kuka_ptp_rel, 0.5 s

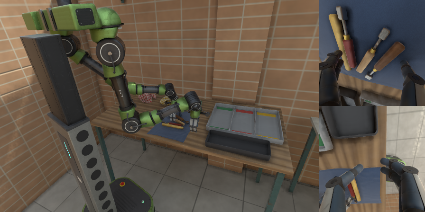R joints 41 -1 111 32 -86 128, 427 -441 112, 0 0 -100, -96 -28 0, 39, tips 0 -29 146, 12 28 146, -12 27 146. L joints -40 37 45 -20 -60 -115, 561 -195 37, -16 -22 -96, 95 23 -22, 126, tips 0 75 145, 12 -74 146, -12 -74 146. Torso joints 730. Base. Camera -375 -928 771, 63 62 -47, 66 -74 -8

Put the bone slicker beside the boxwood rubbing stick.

R: GRIP(39.1)
L: PTP_REL {A1 -1.76, A2 -4.59, A3 7.89, A4 -0.08, A5 -3.70, A6 0.57}
